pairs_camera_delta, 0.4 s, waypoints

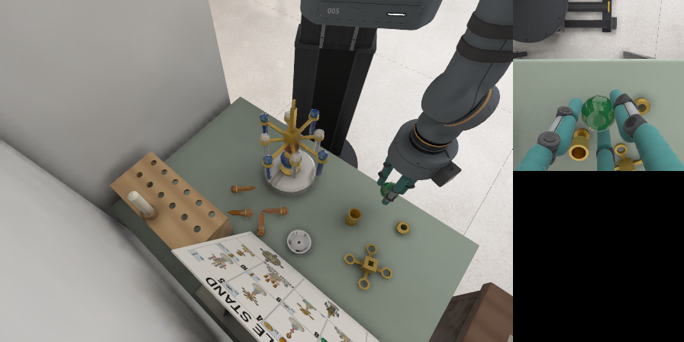R 315 44 672, 7 50 86, 100 -5 -5, 41. Base. Camera 706, -7 -50 -86

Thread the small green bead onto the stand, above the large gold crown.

position x=-19 y=-46 z=-69 rotation rx=-0.1 ry=-0.3 rz=-0.5 grip=-5 | base forward=+0 left=+0 turn_left=+0.1
